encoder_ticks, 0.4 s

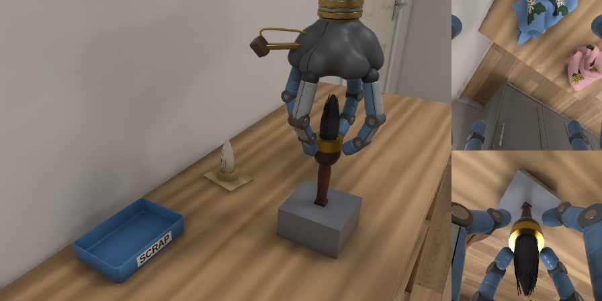R joints 49 96 -104 122 87 -75 165, 570 -185 188, 0 0 -100, -5 -100 0, 61, tips 0 -41 179, 40 0 179, 0 40 179, -40 0 179. L joints 69 86 -82 93 -93 98 -66, 675 516 296, 0 0 -100, 0 -100 0, 195, tips 0 110 179, 110 0 179, 0 -110 179, -110 0 179. Torso joints 430. Camera 297 336 461, 61 -64 -46, -73 -68 -2
2606,3140,861,3432,3041,1199,3924,61,0,-41,179,40,0,179,0,40,179,-40,0,179,2832,3032,1114,3110,988,3163,1296,195,0,110,179,110,0,179,0,-110,179,-110,0,179,430

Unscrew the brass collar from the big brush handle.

2609,3140,861,3435,3040,1199,3925,62,0,-41,178,41,0,179,0,41,179,-41,0,179,2832,3032,1114,3110,988,3163,1296,195,0,110,179,110,0,179,0,-110,179,-110,0,179,430
